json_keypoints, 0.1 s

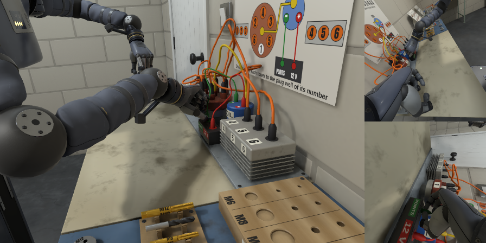R 576 -78 59, 75 -17 -64, 22 98 1, 0, tips 17 36 107, 18 57 110, 6 46 62, -10 43 56, -22 42 51. L 392 242 142, -16 -6 -98, -34 94 0, 11, tips 17 -29 106, 18 -65 107, 7 -44 74, -10 -40 66, -22 -39 59. Base. Camera 372 -721 321, 18 91 -37, 97 -21 -6
{"right": {"points": [486.0, -57.9, 135.8, 573.5, -87.6, 58.6, 577.9, -68.1, 58.7], "thumb": [17.1, 36.1, 107.0], "index": [18.2, 56.6, 110.1], "middle": [6.1, 45.6, 62.1], "ring": [-10.1, 43.1, 56.1], "little": [-21.7, 41.6, 50.9]}, "left": {"points": [411.9, 249.7, 260.5, 387.1, 256.8, 142.3, 397.5, 227.8, 142.4], "thumb": [17.3, -28.7, 105.7], "index": [17.5, -65.1, 107.4], "middle": [6.7, -43.8, 73.7], "ring": [-9.9, -40.1, 66.1], "little": [-21.7, -39.3, 59.1]}, "base": [0.0, 0.0, 0.000]}

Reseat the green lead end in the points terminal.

{"right": {"points": [486.4, -59.3, 130.0, 573.4, -89.9, 52.5, 578.0, -69.8, 52.5], "thumb": [20.5, 59.7, 90.3], "index": [24.2, 31.4, 90.1], "middle": [6.1, 45.8, 61.5], "ring": [-10.2, 43.3, 56.0], "little": [-21.2, 41.6, 50.9]}, "left": {"points": [413.5, 249.3, 260.1, 388.5, 256.4, 141.9, 399.0, 227.3, 142.0], "thumb": [17.4, -28.8, 105.7], "index": [17.4, -64.9, 107.4], "middle": [6.7, -43.6, 73.0], "little": [-21.3, -39.5, 58.6]}}
